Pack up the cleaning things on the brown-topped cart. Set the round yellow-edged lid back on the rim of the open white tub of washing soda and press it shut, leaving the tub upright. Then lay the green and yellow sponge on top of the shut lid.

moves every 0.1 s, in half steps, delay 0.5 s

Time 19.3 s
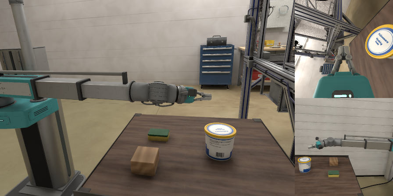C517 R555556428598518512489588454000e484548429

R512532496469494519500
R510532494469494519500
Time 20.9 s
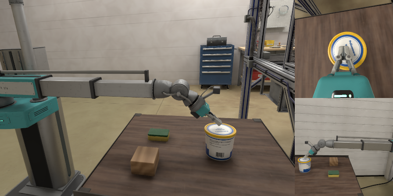C517 R564580421573567483474505404000e504548436

R500510500502500508500
R500510500502500506500
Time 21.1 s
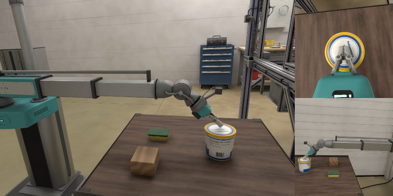C517 R564581420570569481473500404000e506548436

hold
hold
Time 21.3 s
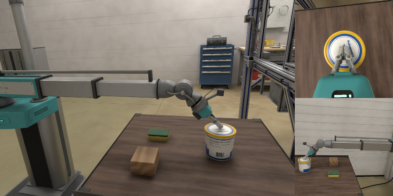C517 R565583420567572481473500404000e508548436

R498496500498500492500
R492484502496500484500
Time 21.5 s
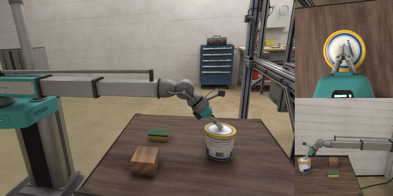C517 R564583420565574482473500404000e509547435

R478478515497500482500
R461480533498498488500
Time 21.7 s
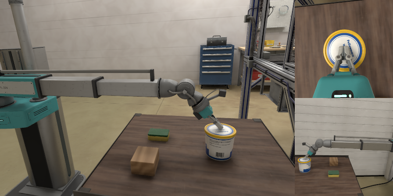C517 R565583420564575482473500404000e510547435

R443490550500498494500
R430498560502498498500
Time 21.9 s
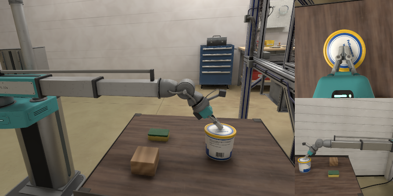C517 R565584420564575482473500404000e509547435

R424508562504498506500
R424518560504498514500
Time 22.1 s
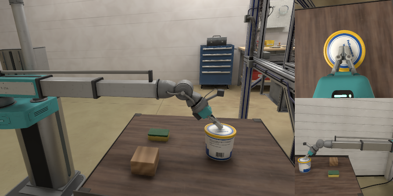C517 R564583420568571481473500404000e506548436

R426526556507496524500
R427534550509496530540
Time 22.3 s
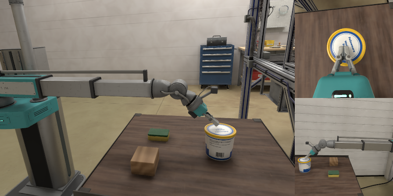C517 R560581424572567481474500403000e501548439

R433536544509498534540
R439534540509500534540
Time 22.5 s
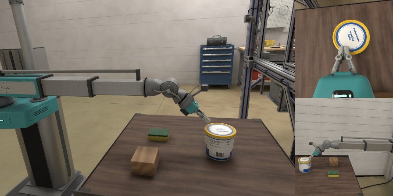C517 R553580430572567482475501403000e493548445

R441530536507498534540
R443528530507498536540
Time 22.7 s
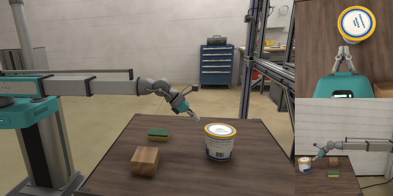C517 R544582437569570483475502403000e486548450

R443524528507500536540
R445520528507500536540
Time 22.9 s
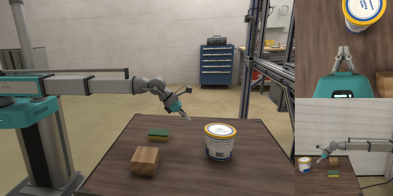C517 R536585442562577487477502403000e482548454

R447516526507500534536
R451512522507500534500
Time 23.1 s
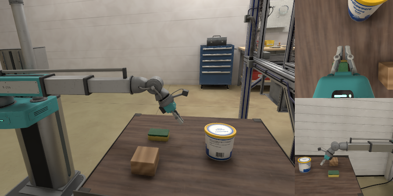C517 R529589447552585489476502403008e480547457

R459508517505498528500
R472504513505498520500
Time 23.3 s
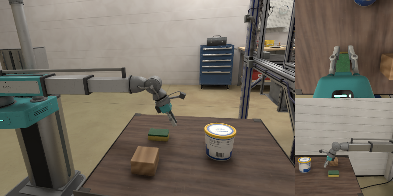C517 R523592450541591492477501403025e479547459

R486502506502500512500
hold
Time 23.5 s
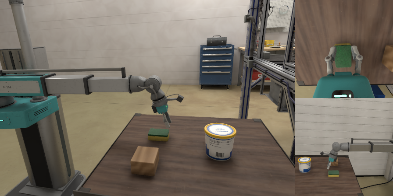C517 R517594454528596494477501403042e478547461

R500500500
hold
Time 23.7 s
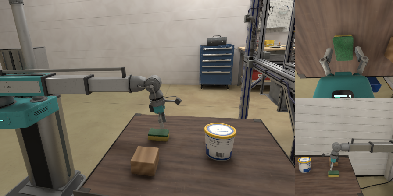C517 R511596456517599496477500403059e478547462

hold
R498500498
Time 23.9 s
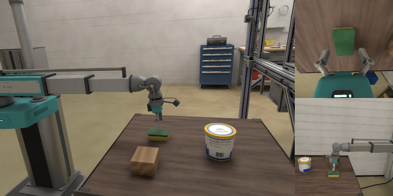C517 R508596458509600498477500403070e479547462

R498500496
hold
